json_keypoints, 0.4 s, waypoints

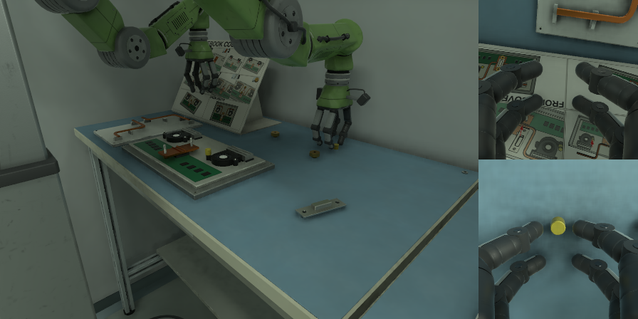R 576 -120 9, -1 0 -100, -100 -1 1, 26, tips 19 -21 147, 18 21 147, -18 21 147, -18 -21 147. L 460 316 108, 0 0 -100, -12 99 0, 29, tips 18 23 146, 18 -22 147, -18 -23 146, -18 23 146. Base. Camera -115 -557 283, 59 70 -39, 76 -65 -1
{"right": {"points": [576.6, -119.6, 128.9, 599.0, -119.5, 8.8, 552.8, -119.9, 9.0], "thumb": [18.6, -21.0, 147.0], "index": [18.4, 21.2, 146.9], "middle": [-18.4, 20.8, 146.8], "ring": [-18.4, -20.7, 146.6]}, "left": {"points": [459.3, 315.9, 227.9, 456.9, 340.4, 107.9, 463.0, 291.4, 107.9], "thumb": [18.4, 23.0, 146.4], "index": [18.4, -22.4, 146.7], "middle": [-18.4, -22.8, 146.5], "ring": [-18.4, 22.5, 146.2]}, "base": [0.0, 0.0, 0.000]}

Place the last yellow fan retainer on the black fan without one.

{"right": {"points": [576.6, -120.0, 124.7, 598.9, -119.8, 4.6, 553.7, -120.3, 4.7], "thumb": [18.6, -19.0, 147.0], "index": [18.4, 19.7, 146.9], "middle": [-18.4, 19.3, 146.8], "ring": [-18.4, -19.3, 146.6]}, "left": {"points": [459.1, 315.9, 228.0, 456.7, 340.4, 108.0, 462.8, 291.4, 108.1], "index": [18.4, -22.6, 146.7], "middle": [-18.4, -22.3, 146.5], "ring": [-18.4, 22.7, 146.4]}, "base": [-0.1, 0.0, 0.000]}
